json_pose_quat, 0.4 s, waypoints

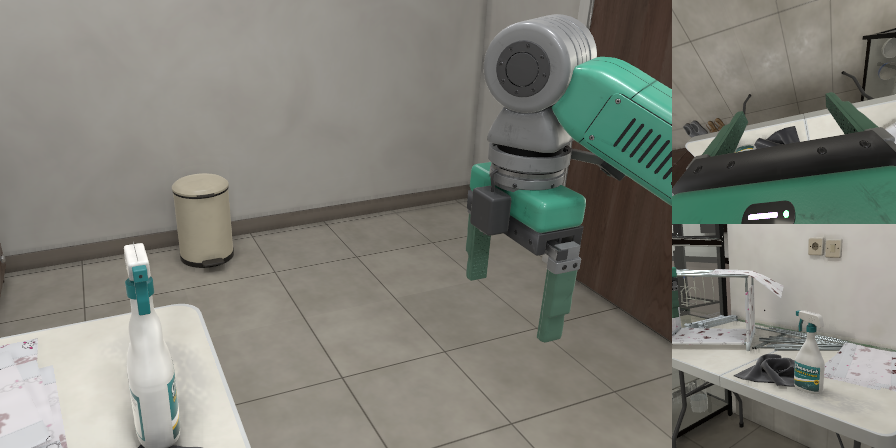R 301 -361 1035, 0 0 -100, 0 100 0, 110. Base. Camera 646 76 1351, -32 -85 -41, -94 35 0
{"arm": {"position": [0.301, -0.361, 1.035], "rotation": [0.000, 0.000, 1.000, 0.000], "gripper": 0.110}, "base": [0.000, 0.000, 0.000]}

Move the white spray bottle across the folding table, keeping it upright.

{"arm": {"position": [0.301, -0.362, 1.035]}, "base": [0.001, -0.046, 0.063]}
